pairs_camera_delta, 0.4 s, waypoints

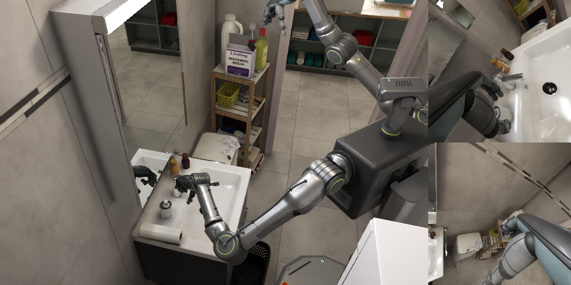R 270 -524 1472, 1 75 66, -50 -57 65, 114, tips 18 -13 147, 25 124 148, 5 125 149, -15 125 145, -33 123 122. L -136 264 1609, -23 78 58, 35 63 -69, 56, tips 18 -19 148, 28 -92 149, 7 -92 149, -12 -47 79, -25 -46 71. Camera 1532, -1 -75 -66

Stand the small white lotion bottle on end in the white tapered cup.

done
